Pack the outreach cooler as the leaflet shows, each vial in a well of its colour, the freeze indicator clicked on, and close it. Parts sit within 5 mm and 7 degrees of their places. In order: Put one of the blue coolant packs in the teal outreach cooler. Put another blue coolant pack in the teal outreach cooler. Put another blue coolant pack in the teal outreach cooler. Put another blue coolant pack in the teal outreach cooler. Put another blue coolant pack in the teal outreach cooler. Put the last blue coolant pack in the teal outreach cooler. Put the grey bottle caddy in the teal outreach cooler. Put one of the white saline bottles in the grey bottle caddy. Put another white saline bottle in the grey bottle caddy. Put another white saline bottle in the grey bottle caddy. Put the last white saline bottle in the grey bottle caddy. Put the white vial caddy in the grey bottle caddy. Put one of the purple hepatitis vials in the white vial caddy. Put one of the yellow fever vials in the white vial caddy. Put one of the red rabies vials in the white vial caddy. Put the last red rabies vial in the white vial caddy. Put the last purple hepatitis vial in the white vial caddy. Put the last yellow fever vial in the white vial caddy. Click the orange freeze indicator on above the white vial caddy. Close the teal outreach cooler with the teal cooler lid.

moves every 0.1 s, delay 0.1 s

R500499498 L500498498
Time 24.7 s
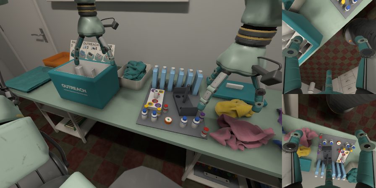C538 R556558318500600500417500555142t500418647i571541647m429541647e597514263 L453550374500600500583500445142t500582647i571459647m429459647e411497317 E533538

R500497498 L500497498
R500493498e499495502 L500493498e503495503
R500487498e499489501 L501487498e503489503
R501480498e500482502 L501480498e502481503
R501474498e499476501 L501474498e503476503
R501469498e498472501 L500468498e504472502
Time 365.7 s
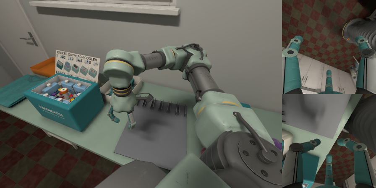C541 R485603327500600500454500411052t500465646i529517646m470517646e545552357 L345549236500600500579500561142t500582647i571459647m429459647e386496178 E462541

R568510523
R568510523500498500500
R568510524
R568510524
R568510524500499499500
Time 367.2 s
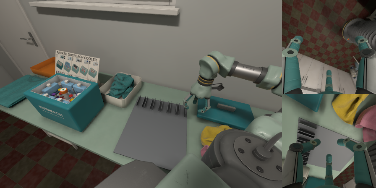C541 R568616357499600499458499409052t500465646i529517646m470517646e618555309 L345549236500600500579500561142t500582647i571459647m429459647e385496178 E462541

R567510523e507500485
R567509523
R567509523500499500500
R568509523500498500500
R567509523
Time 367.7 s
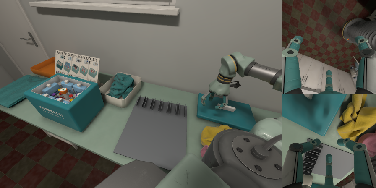C541 R596621367499600499460499408052t500465646i529517646m470517646e621555301 L345549236500600500579500561142t500582647i571459647m429459647e385496178 E462541

R567509523501498499500e495501512
R566509523e493505516
R565509522501499499500
R560510521
R549515517501499499500
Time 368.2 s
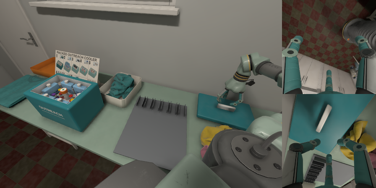C541 R623625376499600499462499408052t500465646i529517646m470517646e619555306 L345549236500600500579500561142t500582647i571459647m429459647e385496178 E462541

R537519512
R522520507
R512517503
R504512500
R501507499
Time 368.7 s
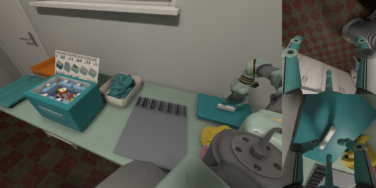C541 R636634381500600500463500407052t500465646i529517646m470517646e613558316 L345549236500600500579500561142t500582647i571459647m429459647e385496178 E462541

R500503498
R500501498500500500500
hold
R500499499
hold
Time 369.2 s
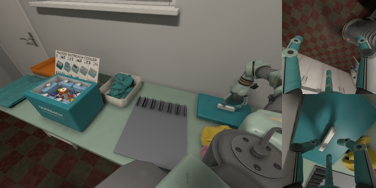C541 R636635381500600500463500407052t500465646i529517646m470517646e613558317 L345549236500600500579500561142t500582647i571459647m429459647e385496178 E462541

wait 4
R498498498
hold
hold
hold
R500498498
hold
hold
R500507499t500501500
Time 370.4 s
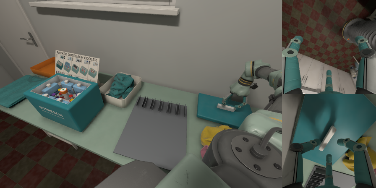C541 R636635381500600500463500407052t500465646i529517646m470517646e613558316 L345549236500600500579500561142t500582647i571459647m429459647e385496178 E462541

R500517500
R499525501500501500500
R499526501
R499522501t500505499i494496499m506496499
R500517499t500501500i499500500m501499500
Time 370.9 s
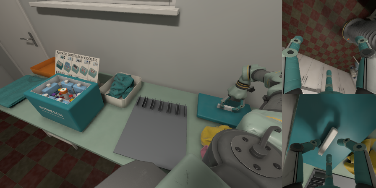C541 R635643381500600500462499408051t500466646i529517646m471517646e610560321 L345549236500600500579500561142t500582647i571459647m429459647e385496178 E462541

Rt500506499i492496498m508495498
R501504498t500498501i502501501m498501501
hold
Rt500502501i499499501m501499501
R499498499t500512500i490494500m510494500
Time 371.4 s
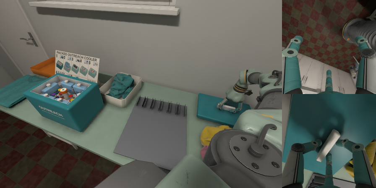C541 R636647381500600500462500408047t500468647i527515647m473516647e608561323 L345549236500600500579500561142t500582647i571459647m429459647e385496178 E462541

Rt500513500i489494500
Rt500513500i489494500m511494500
Rt500504498i495497498m505497498
Rt500516491i481488487m519489488
Rt500528481i469480472m531481473
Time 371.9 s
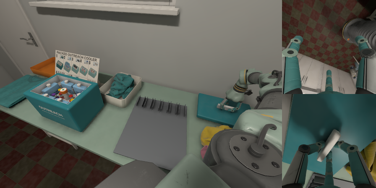C541 R635647381500600500462500408022t500479647i515510647m484510646e608561322 L345549236500600500579500561142t500582647i571459647m429459647e385496178 E462541

Rt500534476i467478468m532479469
R500495499i477479477m522479478
R500487498t500535476i477477477m522477478
R499477498
R499463498i478476477
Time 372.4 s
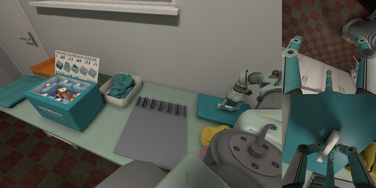C541 R635646381500600500462500408010t500481645i505509641m495509641e609560321 L345549236500600500579500561142t500582647i571459647m429459647e385496178 E462541

R499452498t500534477m521476477
R500442498
R501439498
R500439498t500535476i479475477m520476478
R499440499e503492495
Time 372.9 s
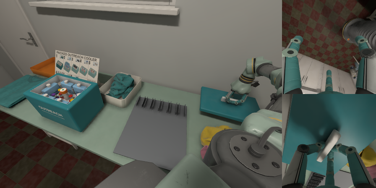C541 R635629381500600500462500408010t500481646i505509642m495508641e613556315 L345549236500600500579500561142t500582647i571459647m429459647e385496178 E462541

R499441499i481475478m519475478
R499441499
R500442498t500535475i482475479m518475479
R499443498
R499448499i483474480m517475480
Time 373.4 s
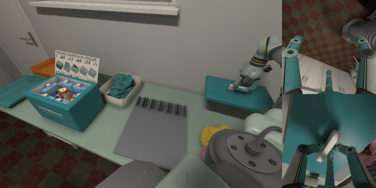C541 R635606381500600500462500408010t500481646i505508642m494508641e614552314 L345549236500600500579500561142t500582647i571459647m429459647e385496178 E462541

R498455499e492484510
R499465498t500536474i484474480m516474480
R499473498
R499483498i485474481m515474482
hold
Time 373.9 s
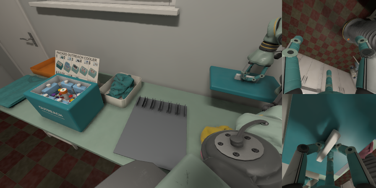C541 R635589381500600499462499408010t500480646i505508642m494508641e612547317 L345549236500600500579500561142t500582647i571459647m429459647e385496178 E462541

hold
Ri486473482m513474482
hold
hold
Rt500538473i487473482m512474483
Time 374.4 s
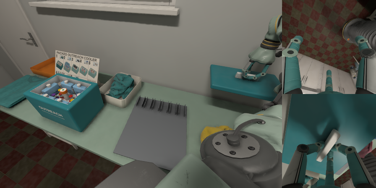C541 R635588381500600500462499408009t500480646i506507642m494507642e611546317 L345549236500600500579500561142t500582647i571459647m429459647e385496178 E462541

hold
R499497496
hold
hold
hold
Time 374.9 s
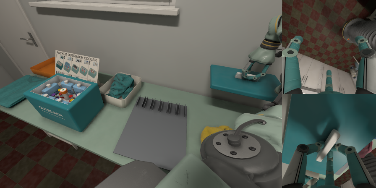C541 R635588381500600500462499408009t500480646i506507642m494507642e611546317 L345549236500600500579500561142t500582647i571459647m429459647e385496178 E462541

hold
B503502500
B511506500
B523513500
Rt500538472 B535520500
B545526500
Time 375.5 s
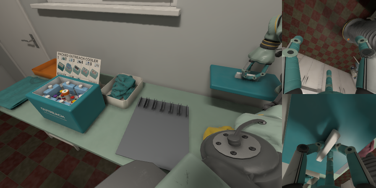C541 R634589381499600500462500408009t500480646i506507642m494507642e610546317 L344548236499600500579500561142t500582647i571459647m429459647e383497179 E462541

B551530500
B554531500
Rt500538471i488474483 B553531500
B548528500
B540523500
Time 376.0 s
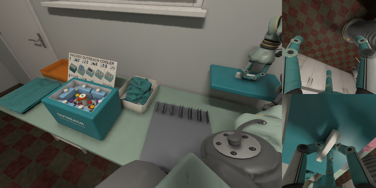C541 R635588381500600499462500408009t500480646i506507642m494507642e616546315 L345550236501600500579500561142t500582647i571459647m429459647e389496176 E462541

B530517500
B518510500
hold
hold
hold
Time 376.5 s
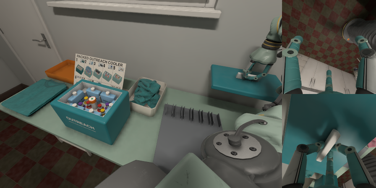C541 R636588380500600500462500408009t500480646i506507642m494507642e613546316 L346549235500600500579500561142t500582647i571459647m429459647e386496176 E462541

hold
Rt500539471m511474484
hold
hold
hold
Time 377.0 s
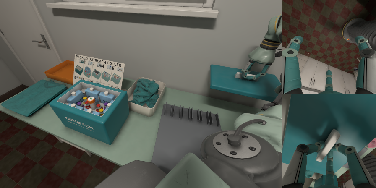C541 R635588381500600499462499408010t500480646i506507642m494507642e612546317 L344549236500600500579500561142t500582647i571459647m429459647e385496178 E462541

hold
hold
hold
hold
hold
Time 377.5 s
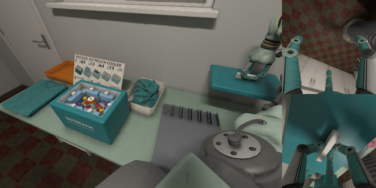C541 R635588381500600500462500408010t500480646i506507642m494507642e611546317 L345549236500600500579500561142t500582647i571459647m429459647e384496178 E462541

R489495497
R478494496
R462493494
R449493493
R438493492
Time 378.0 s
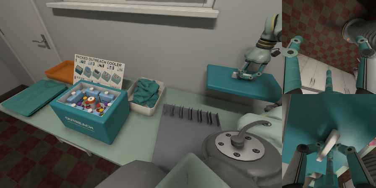C541 R625587380500600500462500408010t500480646i506507642m494507642e614546313 L345549236500600500579500561142t500582647i571459647m429459647e384496178 E462541

R432492492
R429491492
R429491492
R429491493
R430492493
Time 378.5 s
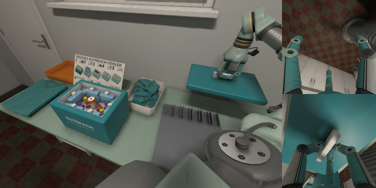C541 R600585378500600500462500408010t500480646i506507642m494507642e615546312 L345549236500600500579500561142t500582647i571459647m429459647e385496178 E462541

R430492493
R430492492
R429491492
R429491492
R429492493e466519539 Le499500503
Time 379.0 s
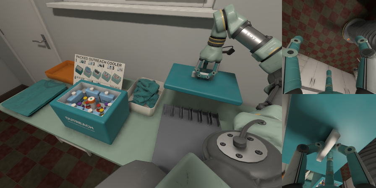C541 R568583376501600500462500408009t500480646i506507642m494507642e606552325 L345549236500600500579500561142t500582647i571459647m429459647e385496178 E462541

R429492493e462513538
R429491493e460503537 Le498500502
R427490492e457497536 Le498501502
R429491492e455494533
R429491492e453491531
